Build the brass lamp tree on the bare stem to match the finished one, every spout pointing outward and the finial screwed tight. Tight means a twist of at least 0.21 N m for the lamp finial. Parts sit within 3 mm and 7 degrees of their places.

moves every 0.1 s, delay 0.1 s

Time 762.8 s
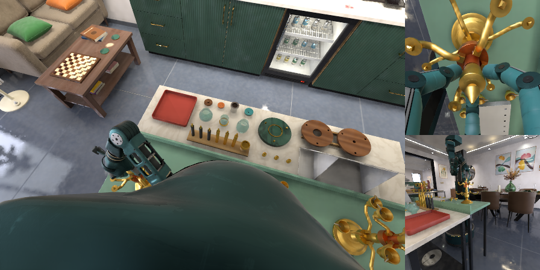C562 R429669301500600500581500559031t500475653i521512653m481511653e484640268

R500500500500521500500t500510497i488493495m510494495
R499500500500525500500t500513495i484491493m514492492
R499500500500528500500
R499500500500529500500
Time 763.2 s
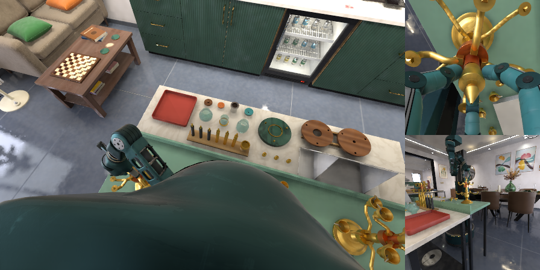C562 R429670301500600499594500535027t500477653i519511652m482510652e486642265

R500499500501530500500
R500499500501530500500
R500499500500528500500
R500499501500526500500
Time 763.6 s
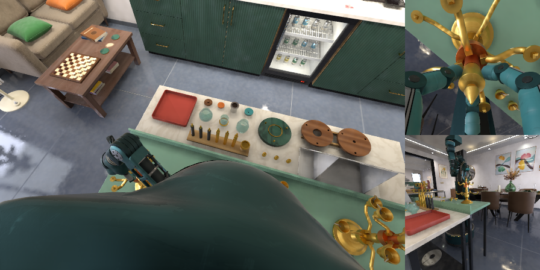C562 R429670301500600500600500494027t500477652i519511652m482510652e489643261

R500499501500523500500
R500499501501519500500
R500499501501511500500t500513494i484491492m515491491
Rt500512495i486492493m513492493
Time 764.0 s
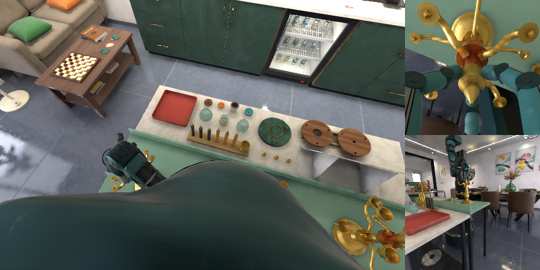C562 R429670301500600500592500462027t500477652i519511652m482510652e490643258

Rt500513494i484491492m515491492
Rt500515493i482490490m517490490
Rt500512495i485492493m514492493
R500499501500500500500t500504499i495497498m505497498
Rt500499500i501500500m499500500
Rt500499500i501501500m499501500
